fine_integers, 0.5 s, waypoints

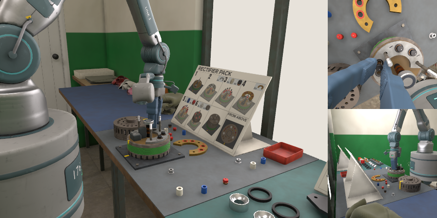R 383 249 94, -5 -9 -99, -41 -91 11, 14. Camera 328 -632 399, 10 96 -27, 99 -11 0
38293,24854,9365,29710,-6419,-460,1365

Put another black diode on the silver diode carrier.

38289,24801,8527,29715,-6432,-449,951
